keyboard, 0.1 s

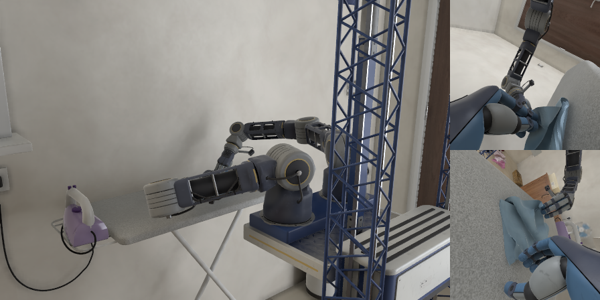R -15 587 1787, -27 96 6, -35 -4 -94, 35, tips 12 16 104, 18 63 105, 4 64 105, -10 64 103. L -36 564 1607, 28 67 68, -41 73 -55, 0, tips 11 -35 105, 18 -41 105, 4 -39 106, -10 -38 103. Camera 1498, 0 25 97, 100 0 0

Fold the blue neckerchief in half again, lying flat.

R> f2
